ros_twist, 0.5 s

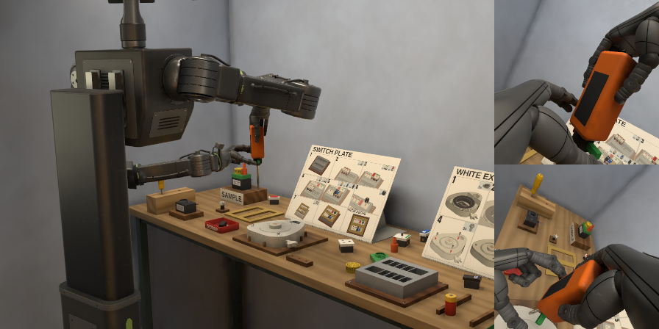R 568 26 351, -2 -1 -100, 65 76 -2, 37, tips 13 18 104, 18 70 108, 3 67 106, -11 67 102, -23 69 92. L 558 35 292, 73 -64 -23, -68 -66 -32, 74, tips 12 4 104, 20 -82 106, 5 -82 105, -8 -34 55, -18 -33 50. Base. Camera -1007 -1252 669, 75 63 -20, 64 -77 -3

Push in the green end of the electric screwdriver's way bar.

right_twist: {linear: {x: -0.001, y: 0.000, z: 0.000}, angular: {x: 0.00, y: 0.00, z: 0.00}}
right_gripper: {position: 0.023}
right_thumb: {thumb_x: 0.000, thumb_y: 0.000, thumb_z: 0.000}
right_index: {index_x: 0.000, index_y: 0.000, index_z: 0.000}
right_middle: {middle_x: 0.000, middle_y: 0.000, middle_z: 0.000}
right_ring: {ring_x: 0.000, ring_y: 0.000, ring_z: 0.000}
right_little: {little_x: 0.000, little_y: 0.000, little_z: 0.000}
left_twist: {linear: {x: 0.008, y: -0.008, z: -0.003}, angular: {x: 0.00, y: 0.00, z: 0.00}}
left_gripper: {position: 0.068}
left_thumb: {thumb_x: 0.000, thumb_y: -0.012, thumb_z: 0.000}
left_index: {index_x: 0.000, index_y: 0.008, index_z: 0.000}
left_middle: {middle_x: 0.000, middle_y: 0.011, middle_z: 0.000}
left_ring: {ring_x: 0.000, ring_y: 0.000, ring_z: 0.000}
left_little: {little_x: 0.000, little_y: 0.000, little_z: 0.000}
cmd_vel: {linear: {x: 0.000, y: 0.000}, angular: {z: 0.000}}
